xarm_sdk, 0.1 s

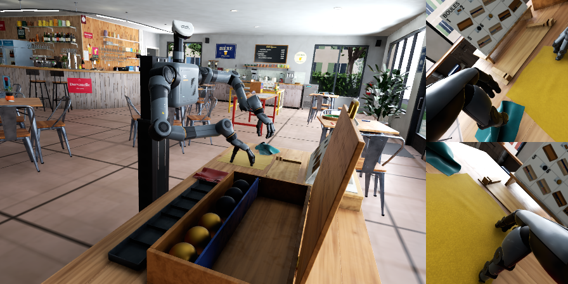R 497 -67 15, 2 1 -100, 98 19 2, 95, tips 18 -9 123, 29 101 125, 6 103 124, -18 103 121. L 558 180 123, 0 0 -100, -93 37 0, 44, tips 17 -16 123, 26 -77 125, 6 -77 125, -15 -77 121. Base. Camera 848 -1445 495, -34 90 -26, 93 37 6
right.set_servo_cartesian([497.4, -67.4, 15.3, 178.9, -0.1, 101.0])
right.set_gripper_position(841)
right.move_thumb(17.9, -9.4, 123.1)
right.move_index(28.5, 100.7, 125.2)
right.move_middle(5.6, 103.4, 124.4)
right.move_ring(-17.6, 103.1, 120.8)
left.set_servo_cartesian([558.2, 180.2, 122.8, 179.9, 0.1, -111.4])
left.set_gripper_position(390)
left.move_thumb(16.8, -16.4, 123.5)
left.move_index(26.3, -76.9, 124.5)
left.move_middle(5.6, -76.9, 124.6)
left.move_ring(-15.3, -77.3, 121.3)
base.move(0.0, 0.0, 0.0)

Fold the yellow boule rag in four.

right.set_servo_cartesian([496.4, -86.2, 12.2, 179.1, 0.0, 101.0])
right.set_gripper_position(828)
right.move_thumb(17.5, -8.1, 123.8)
right.move_index(28.2, 101.7, 125.2)
right.move_middle(5.6, 102.9, 124.9)
right.move_ring(-17.9, 103.3, 120.6)
left.set_servo_cartesian([558.6, 179.6, 122.8, 179.8, 0.1, -111.4])
left.set_gripper_position(388)
left.move_thumb(17.0, -17.0, 123.9)
left.move_index(26.3, -76.2, 125.0)
left.move_middle(5.6, -76.1, 124.9)
left.move_ring(-15.6, -77.9, 121.2)
base.move(0.1, 0.0, 0.0)
